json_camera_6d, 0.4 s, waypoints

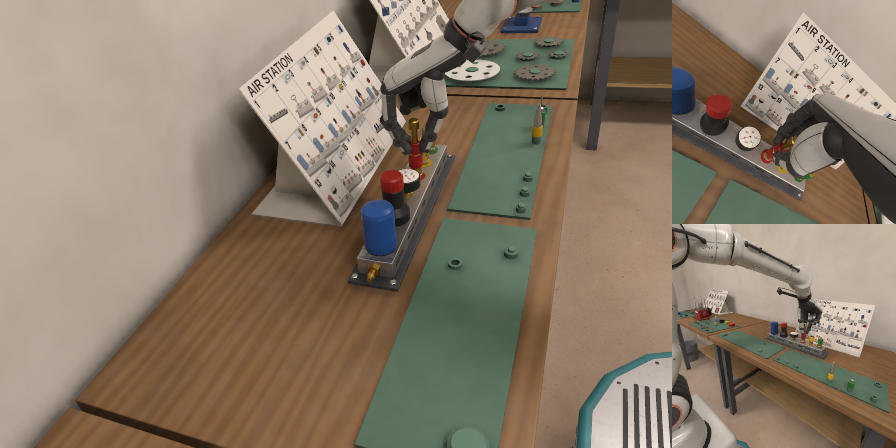R 144 -149 1015, 12 80 58, -92 -12 36, 8, tips 21 51 176, 34 80 177, 8 80 178, -14 61 79, -31 60 72. Base. Camera 598, -13 -80 -58
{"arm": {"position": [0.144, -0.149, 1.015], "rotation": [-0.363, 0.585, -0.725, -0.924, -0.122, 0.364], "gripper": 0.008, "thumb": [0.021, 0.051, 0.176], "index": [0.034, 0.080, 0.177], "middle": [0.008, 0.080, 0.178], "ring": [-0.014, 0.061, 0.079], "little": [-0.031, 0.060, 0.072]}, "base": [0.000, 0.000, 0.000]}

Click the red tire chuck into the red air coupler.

{"arm": {"position": [0.144, -0.152, 1.012], "rotation": [-0.362, 0.583, -0.727, -0.923, -0.115, 0.368], "gripper": 0.000, "thumb": [0.022, 0.075, 0.168], "index": [0.031, 0.069, 0.173], "middle": [0.008, 0.067, 0.172], "ring": [-0.014, 0.061, 0.079], "little": [-0.031, 0.060, 0.072]}, "base": [0.000, 0.000, 0.000]}
